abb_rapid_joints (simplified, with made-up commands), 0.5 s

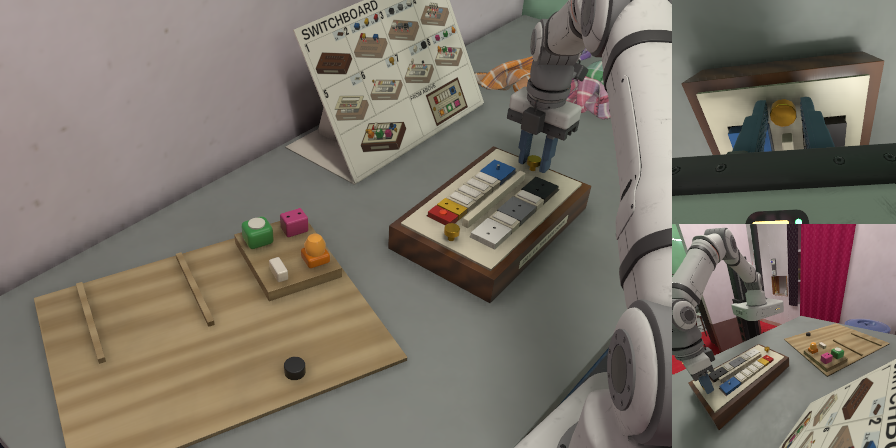R joints 46 62 63 0 55 -142, 538 -504 76, 0 0 -100, -100 -10 0, 32. Torso joints 554. Base. Camera -36 465 788, 59 -51 -62, -66 -75 -1
MoveAbsJ [46.5,62.2,63.0,-0.2,55.0,-142.0], v10, fine, tool0;
g_MoveTo 31.5;
Set_torso [554.5];
Set_base [0.0,0.0,0.0];

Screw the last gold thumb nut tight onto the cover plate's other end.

MoveAbsJ [46.5,62.1,63.1,-0.1,54.9,-128.1], v10, fine, tool0;
g_MoveTo 10.5;
Set_base [-0.2,0.0,0.0];
